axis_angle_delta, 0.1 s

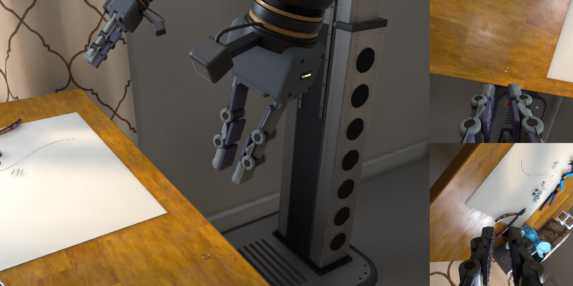R 422 -175 127, 72 18 -67, 43 64 63, 16. L 459 441 174, 16 -22 -96, 28 -92 26, 16. Camera 693 794 408, -45 -77 -45, -86 51 0

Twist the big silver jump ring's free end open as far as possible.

right position: 0.8 2.8 0.1; rotation: 0.84 0.46 -0.28 19.4; gripper: 0.9
left position: 2.9 -2.1 -2.8; rotation: -0.59 -0.37 0.72 14.5
